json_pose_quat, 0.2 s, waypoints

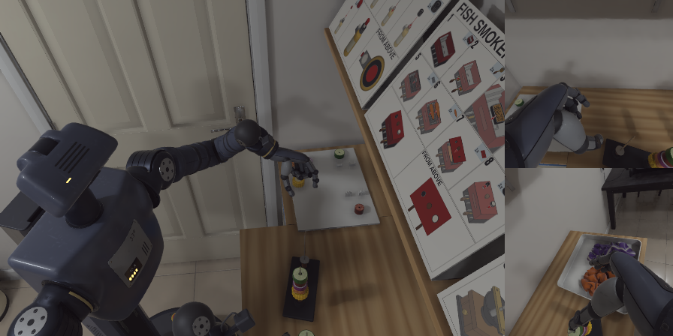R 540 -147 1177, 57 51 -64, 45 -85 -28, 96, tips 15 -12 123, 21 106 124, 4 106 125, -13 107 122, -28 104 102. L 463 336 1138, 36 -45 -81, -78 -63 0, 37, tips 15 -11 124, 15 -83 125, 6 -43 74, -10 -40 66, -21 -39 59. Base. Camera 594 -372 1967, -25 65 -72, 96 28 -8
{"right": {"position": [0.540, -0.147, 1.177], "rotation": [0.223, -0.892, -0.160, -0.360], "gripper": 0.096, "thumb": [0.015, -0.012, 0.123], "index": [0.021, 0.106, 0.124], "middle": [0.004, 0.106, 0.125], "ring": [-0.013, 0.107, 0.122], "little": [-0.028, 0.104, 0.102]}, "left": {"position": [0.463, 0.336, 1.138], "rotation": [0.132, 0.859, -0.412, 0.274], "gripper": 0.037, "thumb": [0.015, -0.011, 0.124], "index": [0.015, -0.083, 0.125], "middle": [0.006, -0.043, 0.074], "ring": [-0.010, -0.040, 0.066], "little": [-0.021, -0.039, 0.059]}, "base": [0.000, 0.000, 0.000]}

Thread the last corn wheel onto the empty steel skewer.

{"right": {"rotation": [0.223, -0.892, -0.159, -0.360]}, "left": {"position": [0.452, 0.385, 1.123], "rotation": [0.111, 0.883, -0.356, 0.285], "gripper": 0.038, "index": [0.016, -0.084, 0.125]}}
